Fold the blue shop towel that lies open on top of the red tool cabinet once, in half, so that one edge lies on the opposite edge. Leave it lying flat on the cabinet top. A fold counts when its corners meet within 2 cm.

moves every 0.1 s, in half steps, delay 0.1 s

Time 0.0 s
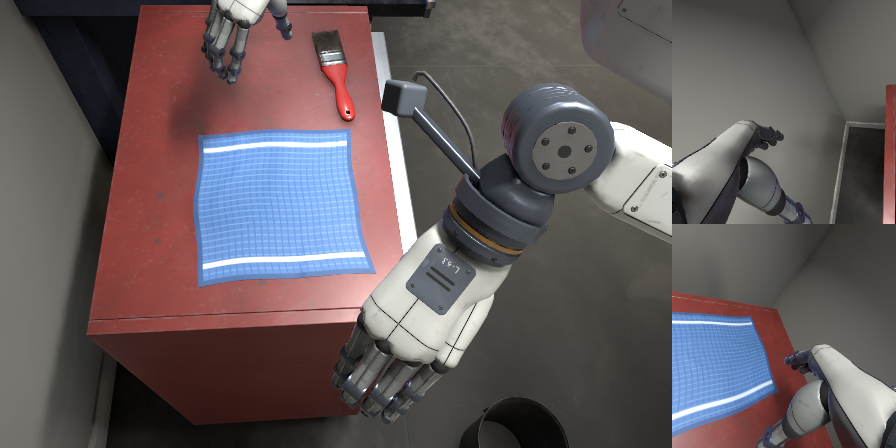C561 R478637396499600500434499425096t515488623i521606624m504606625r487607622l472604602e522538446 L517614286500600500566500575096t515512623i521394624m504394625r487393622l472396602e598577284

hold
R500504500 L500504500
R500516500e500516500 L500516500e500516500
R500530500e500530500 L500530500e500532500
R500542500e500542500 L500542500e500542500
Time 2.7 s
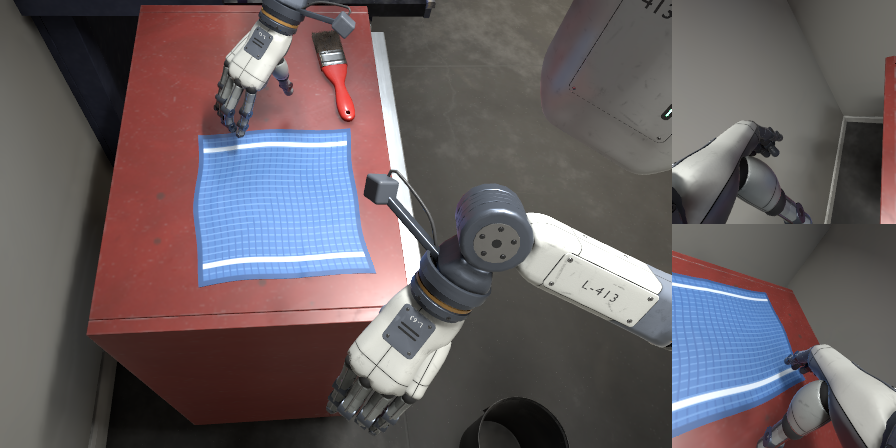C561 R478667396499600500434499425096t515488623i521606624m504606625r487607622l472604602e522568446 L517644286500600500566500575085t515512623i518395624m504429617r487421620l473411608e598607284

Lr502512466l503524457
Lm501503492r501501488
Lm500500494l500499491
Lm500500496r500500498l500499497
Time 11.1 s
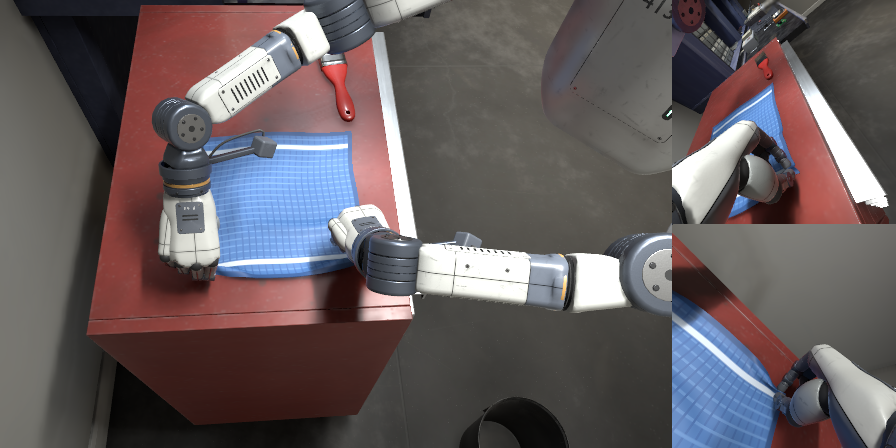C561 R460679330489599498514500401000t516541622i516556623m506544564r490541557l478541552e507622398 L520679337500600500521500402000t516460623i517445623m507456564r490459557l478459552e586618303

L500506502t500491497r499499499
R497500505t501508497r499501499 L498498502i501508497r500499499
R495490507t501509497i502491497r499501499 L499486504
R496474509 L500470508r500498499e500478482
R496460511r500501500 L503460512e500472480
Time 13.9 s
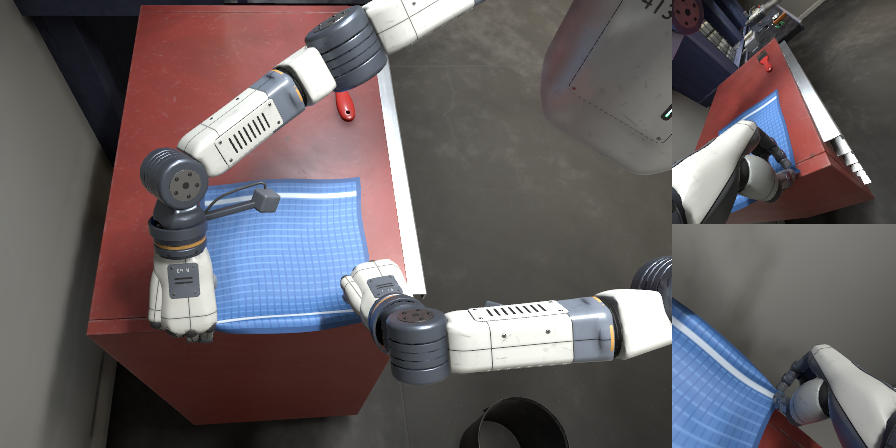C561 R463673306490599499514500401000t516540623i517555624m506545563r490543556l478542551e509616375 L524673313500600500521500402000t516460623i516445624m507455563r490457556l478458551e589613295

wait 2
R498490511 L502490510
R494478522 L501478522498500502500
R492464539500500498500 L500462537499500506500e513486477
R492452551501500496500 L498452547499502506500e510482481
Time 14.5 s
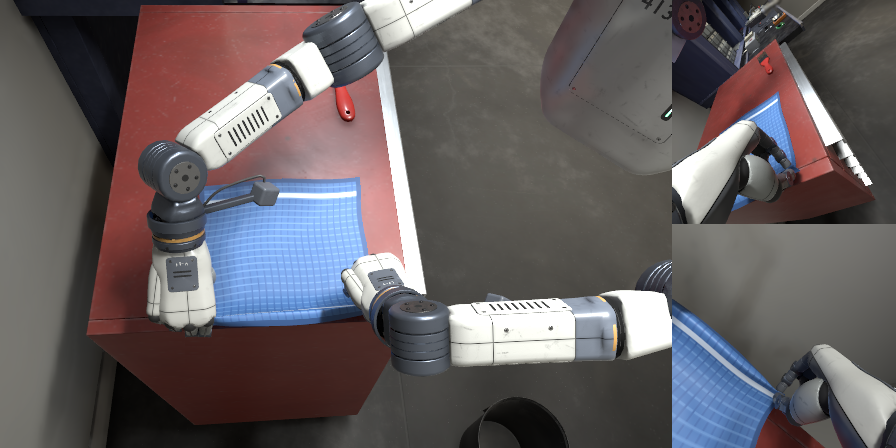C561 R462671309490599499514500401000t516540623i517555624m506545563r490543556l478542551e508616378 L524671315499600500521500402000t516460623i516445624m507455563r490457556l478458551e591613293

R492448559501500496500 L496448556499504506500
R493452561501500496500 L494450559499504506500t501491497
R491458565501500496500 L493458563499502506500
R493466571501502494500 L494466569500502508500
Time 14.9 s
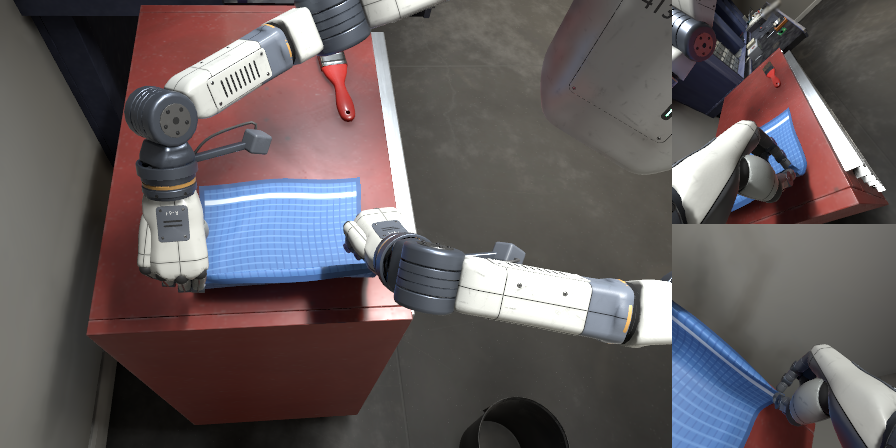C561 R461660320492600499514500401000t516540623i517555624m506545563r490543556l478542551e504615391 L523660327494600499519500402000t516460623i516445624m507455563r490457556l478458551e591609291

R492484575 L493482573500502508500
R492502575499500496500 L493502573499504506500e479498519
R491520572499500494500 L493522571499504506500e480500521
R491536565501500494500 L493538563499502506500
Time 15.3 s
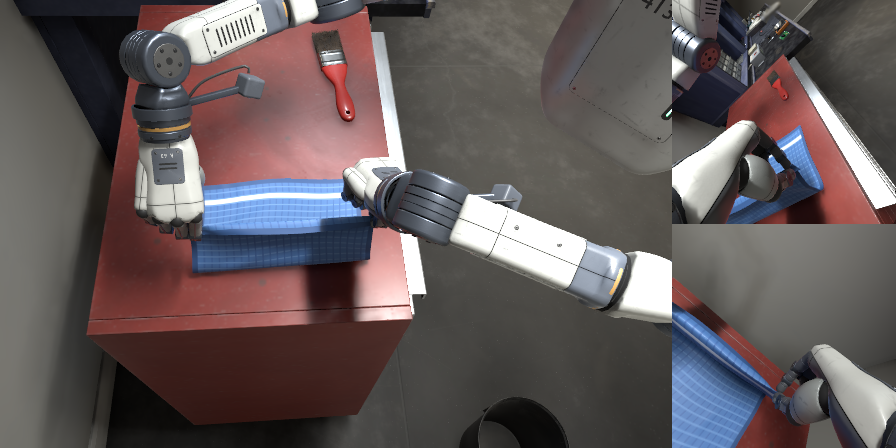C561 R459656336494600499513500401000t516540623i517555624m506545563r490543556l478542551e504614404 L521656342489599498517500401000t516460623i516445624m507455563r490457556l478458551e588608293

R494550559 L496550556499502506500
R495556552501500496500 L496556550500502508500
R495554544 L497552542500502508500
R495548536502500498500 L499548533499504506500
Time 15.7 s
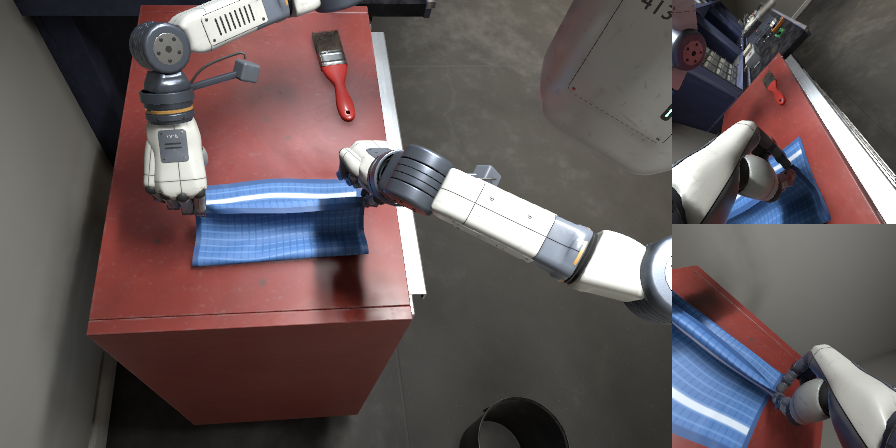C561 R458666349498600499513500401000t516540623i517555624m506545563r490543556l478542551e506617411 L520666355484599498515500401000t516460623i516445624m507455563r490457556l478458551e586612299

R498540527502500498500 L499538525499502504500
R498532521 L498530519499502504500
R499520513 L499520515
R499512506500500498500 L500512508
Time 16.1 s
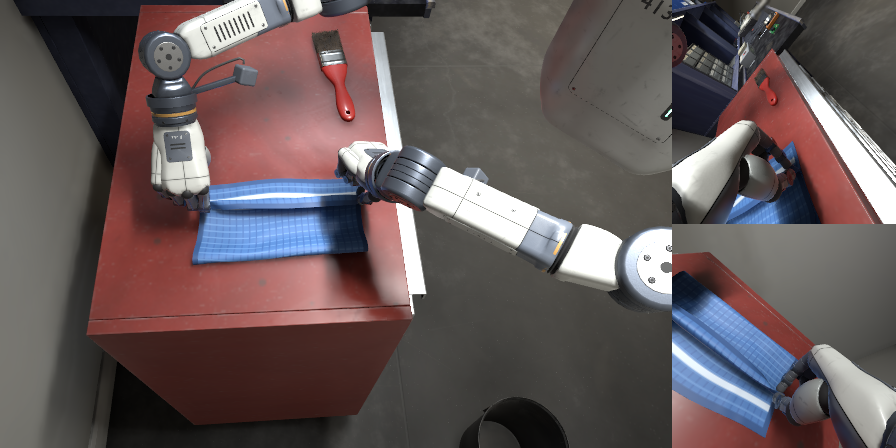C561 R457674356500600500513500401000t516540623i517555624m506545563r490543556l478542551e507619412 L519674361480598497513500401000t516460623i516445624m507455563r490457556l478458551e585617303

L500506502500500502500
R500500500 L500502500
hold
hold
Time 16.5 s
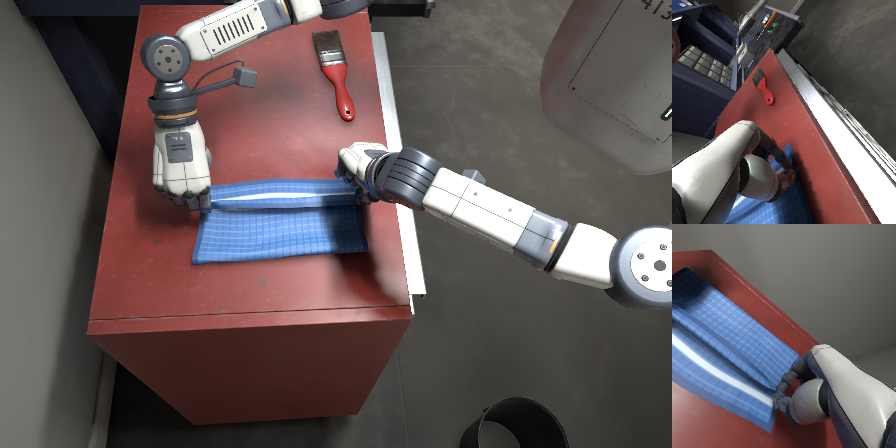C561 R457676357501600500513500401000t516540623i517555624m506545563r490543556l478542551e507619411 L519676362479598497513500401000t516460623i516445624m507455563r490457556l478458551e585618304

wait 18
R498500500 L502500502
R496500499 L503500503
L503500503
hold
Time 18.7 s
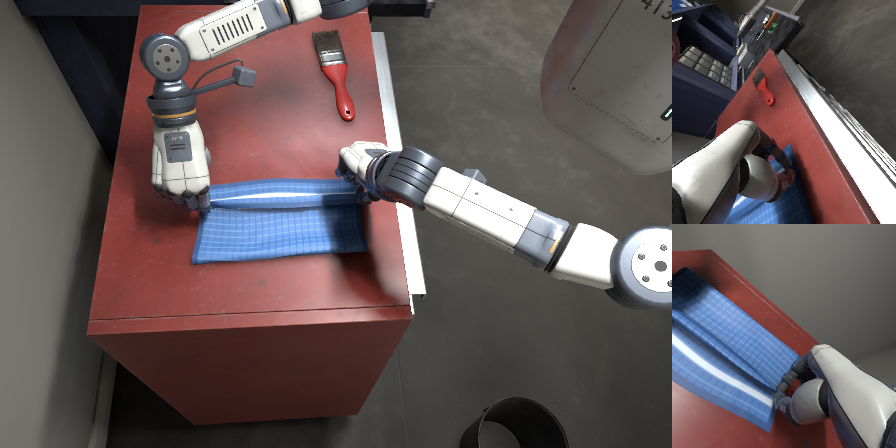C561 R457676357501600500513500401000t516540623i517555624m506545563r490543556l478542551e507619411 L519676362479598497513500401000t516460623i516445624m507455563r490457556l478458551e585618304

Rt500504498i500495498m500500502r500499502l500499501 Lt501496499i501504499m500500502r500501502l500501501
Rt499495500i498504500m500498507r500497504l500499503 Lt500505501i500496501m500503504r500503506l501501503
Rt499489501i498509501m500499510r500498508l501497506 Lt500511502i499490502m499501509r500503509l501502507
Rt499488502i498511502m500499508r500499507l501498507 Lt499512502i498489502m499500508l500501505
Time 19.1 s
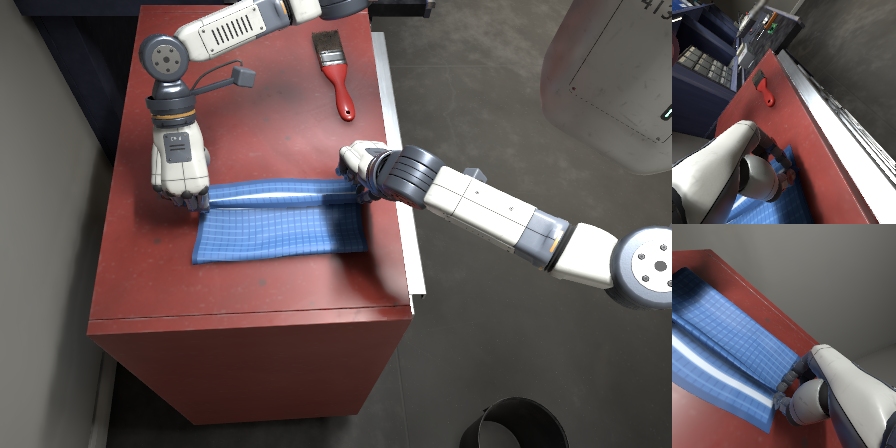C561 R457676357501600500513500401000t516540622i517555624m506544565r490542558l478541552e507619411 L520676362479598497513500401000t516460623i517444624m507456565r490458558l478459552e585618304

Rm500500505r500500505l501499505 Li498493501l500501502
Rt500496501i500502501m500500502 Li499498500m500500502r500500502l500500502
Rm500500502r500500501l500500501 Lt500501500m500500502
Ri500499500r500500501
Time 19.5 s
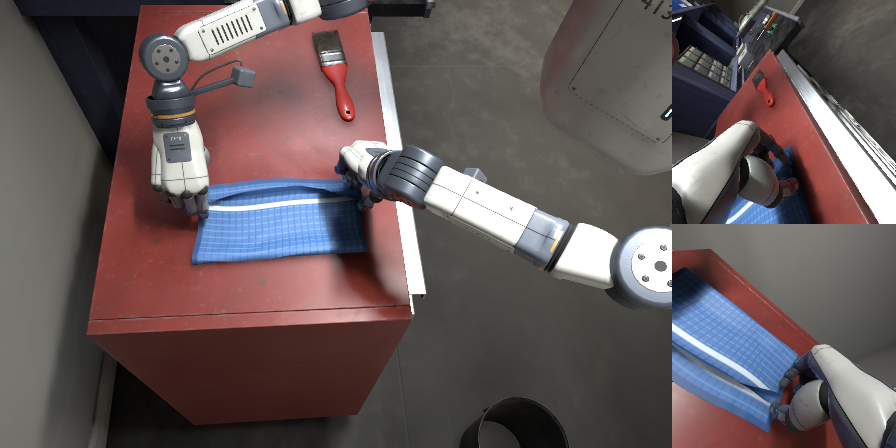C561 R456676357500600500513500401012t515528624i515565626m506543574r490540566l478539559e507619411 L520676362479598497513500401011t515472625i515435625m506457574r490460566l478460558e585618304

Ll500500501
R500498500i500501500 Lt500501500i500499500
R500490500e497490507 L500490498
R500482498i500500499 L500480498t500500499i500501500
R499474496 L501472496t500499500i500501500l501501501
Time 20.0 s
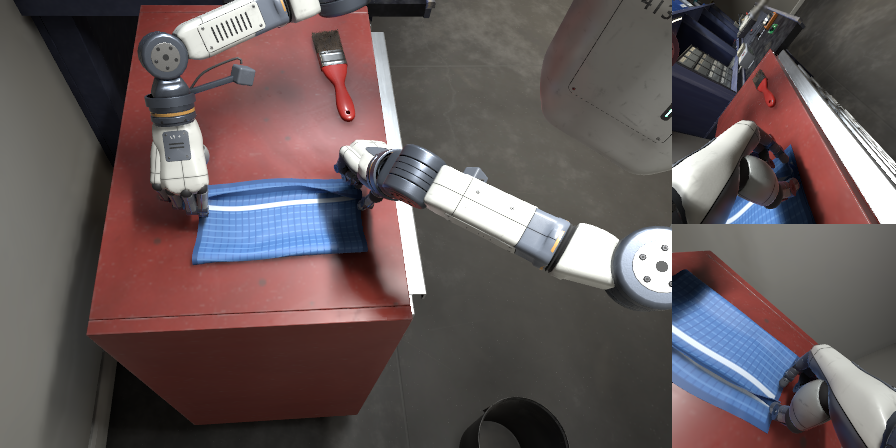C561 R456675357500600500513500401012t515528624i515566626m506543575r490540566l478539559e507618411 L519675362479598497513500401012t515473625i515434626m506456574r490460566l478460559e585618304

R501470494t500506500i500494500 L501470496t500494500i500505500
R501474494i500497500 L501476494t500495500i500505500
R501484496i500496500 L501484496t500495500i500506500
R500492498t500503500i500497500 L499492496t500499500i500502500
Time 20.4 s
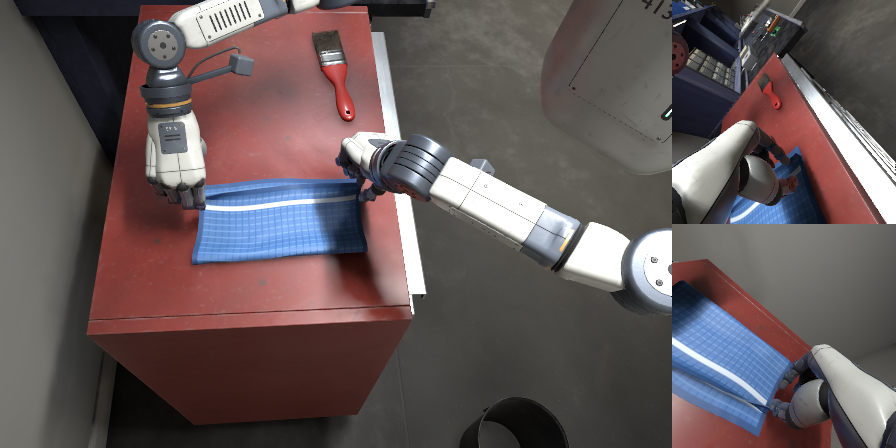C561 R457669355500600500513500401005t515533625i516562625m506543575r490540566l478539559e506616412 L520669361479598497513500401005t515468624i515438626m506456574r490460566l479461560e585615302

Rt500504499i500495499m500500499r500500499 Lt500495498i501505498m500500499r500500499l500500499
Rt500503500i500497500r500500501 L500500500t500497500i500502500m500500501r500500501l500499500
Rt500505499i500496499r500500499 Lt500496499i501505499m500500499r500500499l500500499
Rt500499500i500501500r500500501 Lt501492498i502509498m500500497r500499498l500499498
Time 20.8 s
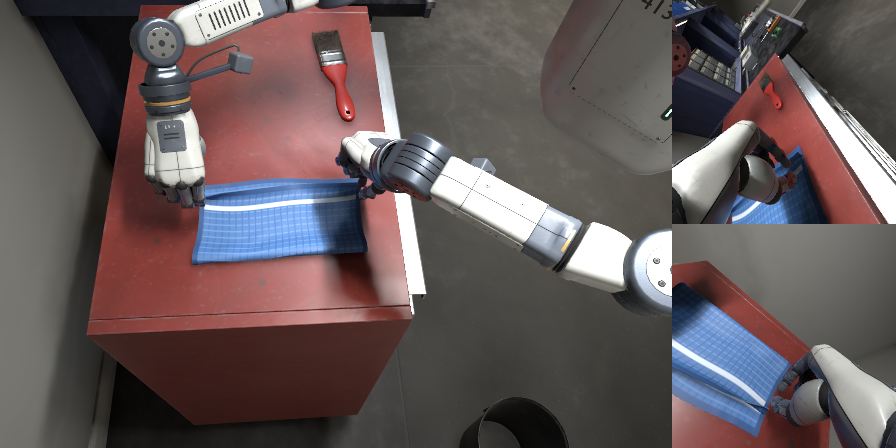C561 R457668355501600500513500401000t515537624i516557625m506543574r490540566l478539559e506616412 L520669361479598497513500401000t515464624i516443625m506456574r490460566l479461559e585615301

R502502498t500505499i501495499r500500499l501501499 L500502500t500501500i500501500m501500500r500499500l500500501
R509512492t500501500i500499500r500500501l501500500 L496514499t500498499i500502499m500501500r500499500l501500500
R513524485t501506498i501495498m500500498r500500498l500500499 L494526499t500503501i499495501m500500502r500500502l500500501
R510530488t500497501i500503501m500500501r500500501l500500501 L495530503
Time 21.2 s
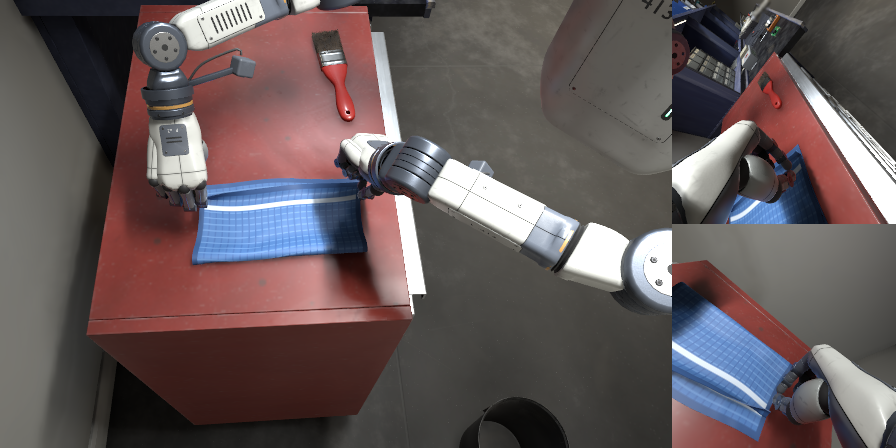C561 R458671354501600500513500401000t515540623i517554624m506544573r490540566l479539559e506617412 L519671361479598497513500401000t515461623i517446624m506457573r490459565l479461559e585616302

R505528493i499503501m500500501 L497526507
R501522504r500500501 L499520513
R499516513 L497514517
R497508523 L498510521
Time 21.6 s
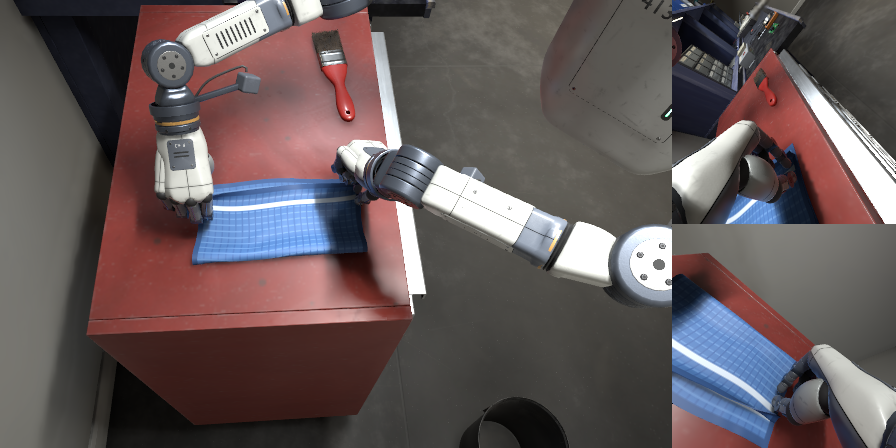C561 R459675353501600500513500401000t515537624i516557625m506543574r490540566l479539560e507619411 L519676363479598498513500401000t516463624i516443625m506456574r490459566l478461559e585618305

R496504529 L497504523
R495502532 L497502523
R494502530 L497500523
R497500525 L498500519
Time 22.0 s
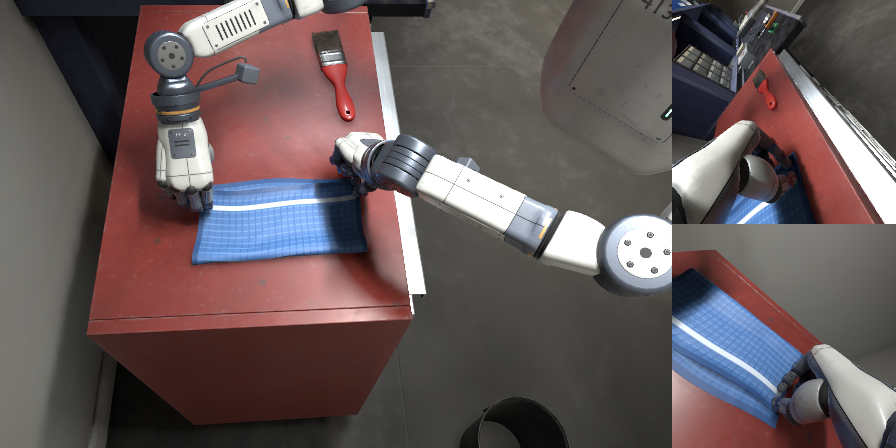C561 R457676360500600500513500401000t515537624i516557625m506544574r490540566l479539560e507619414 L518677367479598497513500401000t516463624i516443625m506456574r490459566l478461559e583619308

R499500516 L499500513
R500500508 L499500506
hold
hold
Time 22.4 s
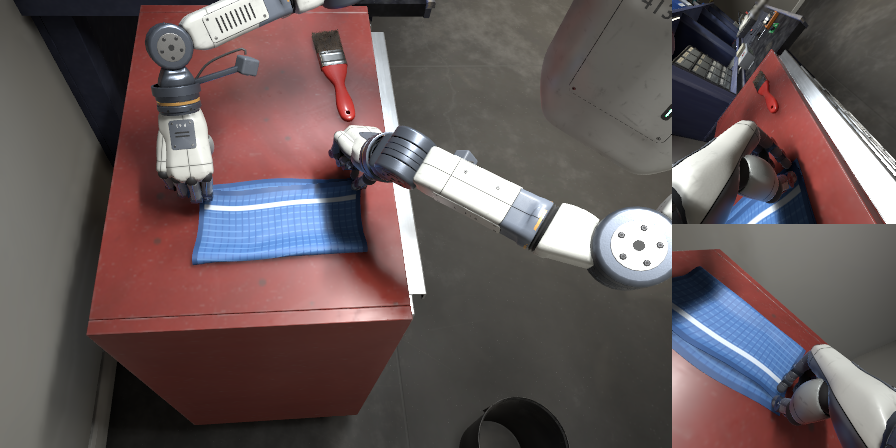C561 R457676363500600500513500401000t515537625i516557625m506544574r490540566l479539560e508618416 L517677370479598497513500401000t516463624i516443625m506456574r490459566l478461559e582619310

L500502500
R500504500 L500506500
R500510500 L500510500
R500512500 L498510500
R500510498 L498508500
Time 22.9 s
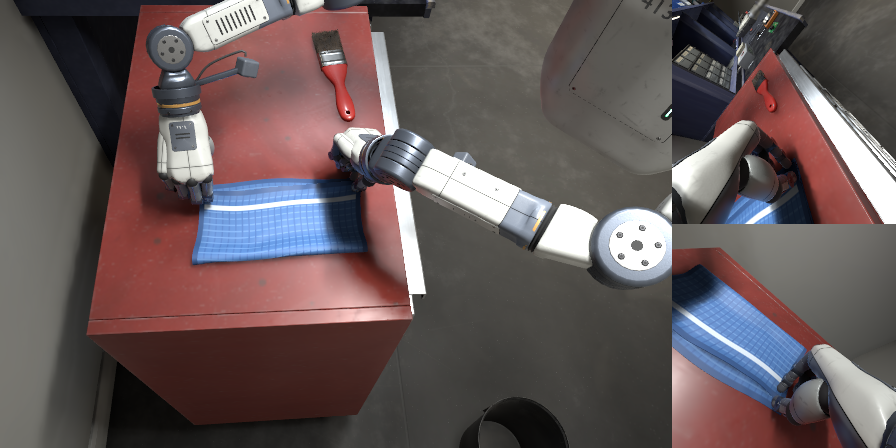C561 R457678363500600500513500401000t515537625i516557625m506544574r490540566l479539560e508619415 L517678370479598498513500401000t516463624i516443625m506456574r490459566l478461559e582620311

R500510500 L498506500t500498500i500502500r500500499
L498506498t500494498i500506498m500500498r500500497l501500498
Ri500502501 L498508498t501491497i501508497m500500497
Lt501493498i501506498m500500497r500500497l501500497
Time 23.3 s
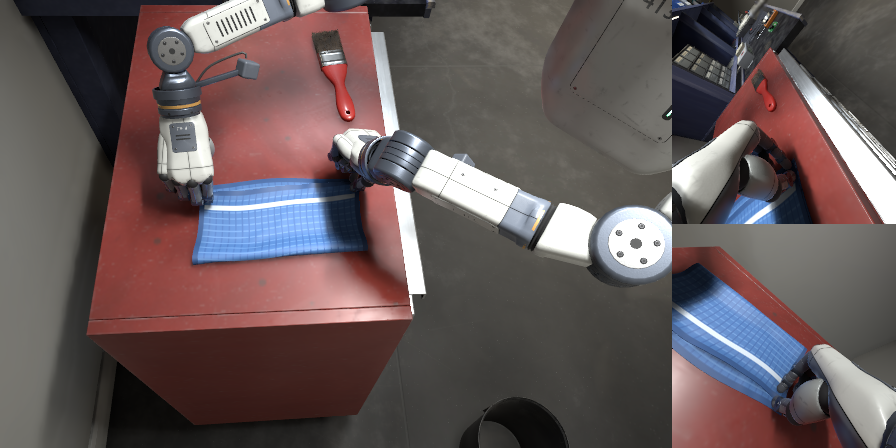C561 R457678362500600500513500401000t515537625i516556625m506544574r490540566l479539560e508619415 L517679370479598497513500401000t515461623i516446624m506456573r490459565l479461558e582620311

Lt501496499i501504499m500500497r500500497
Rt499499500 Lt501495499m500500497r500500497l500500498
Ri499503501 Lt501496499m500500497r500500497l500500498
Lt501497499i500503499m500500497r500500497l500500498
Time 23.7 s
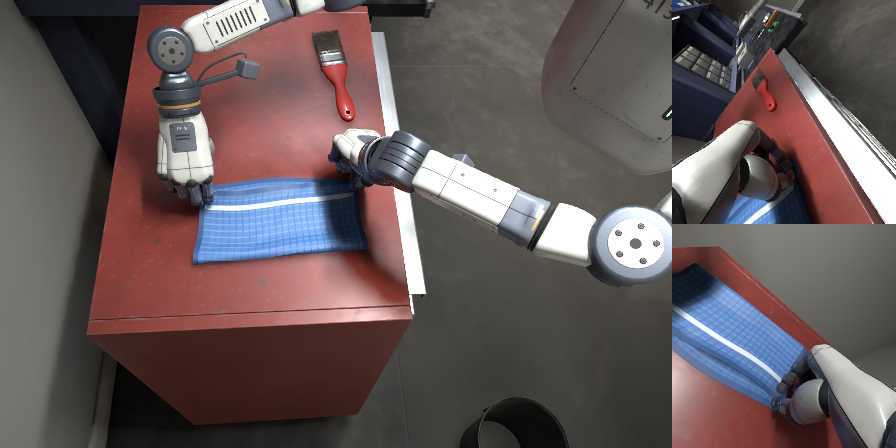C561 R457678362500600499513499401000t515536624i516556625m506544574r490540566l479539560e508619415 L517679370479598498513500401000t515460623i517446624m506456569r490460561l479460555e582620311

Lt501498500i500501500m500500497l500499498
Ri499504501 Lt501499500r500499499
Rt500496500i499508501 L500506498t501500500i500499500m500500499l500499500
R500504500t500495500i499509501 L500496498t501501500i500498500m500500502r500500501l500500502
R500494502t499493499i498512500 L500484498t500506501i499494501m500499504r500500504l500500503
R500480502t500493500i498512500 L501462496t500510501i499491501m500499505r500501504l500501503
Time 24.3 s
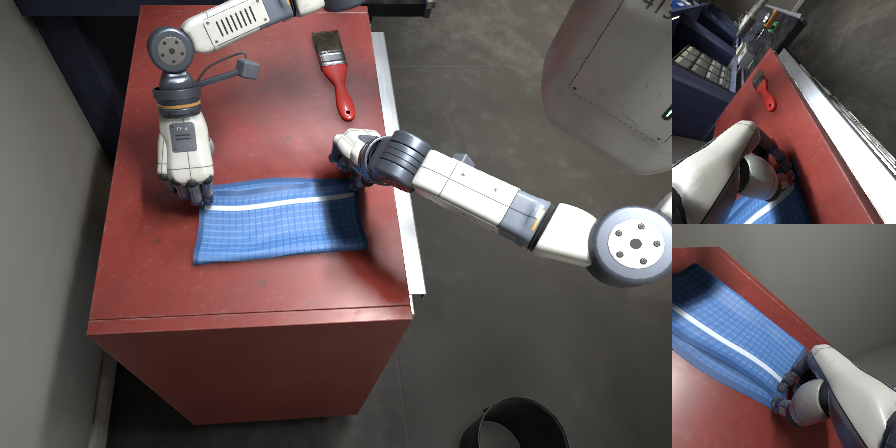C561 R457678363500600500513500401002t515534624i516558625m506544574r490540566l479539560e508619415 L517678370479598497513500401000t515460623i517446624m506456567r490459559l478459554e582620311

R498464502i499509499 L508444490l500500503
R497448503t501496501i500502500 L519430482t500509500i499492500r500500502
R495440503t500495500i500502500 L529424471t500505500m500500502r500500502l500500502
R490438508t500496500i501500500 L538428459t500506500i499493500
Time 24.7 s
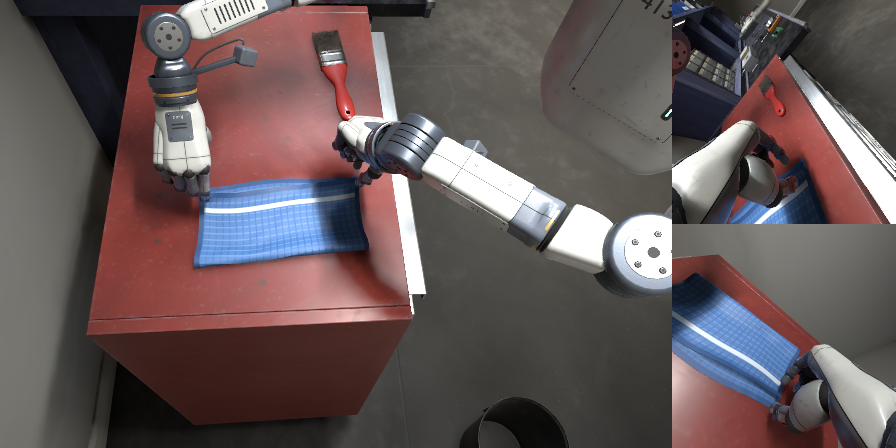C561 R457671363500600500513500401015t515527624i515570625m506544574r490540566l479539560e507616417 L519667368479598497513500401009t515470624i516437625m507455572r490460563l478460558e583615305

R486440513t500494500i500503500 L546440449t500505500m500501501r500500502e534466438
R483440518i500503500 L553452442t500506500i500494500m500501501l501501501
R478446523t500496500i500504500 L556462439t500505500i500495500
R474458524i500502500 L555474443t500504500
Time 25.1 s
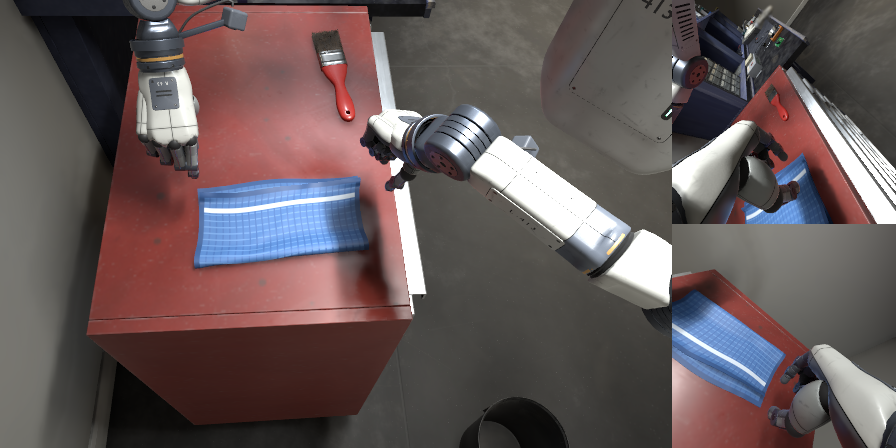C561 R454657366500600500513500401022t515521624i515572625m506544574r490540566l479539560e506611419 L529654357479598497513500401019t515477624i515430625m507456573r490460566l478460559e590609292

R476470523 L547482451
R481480518 L533490462
R486490513 L520494477
L510498490
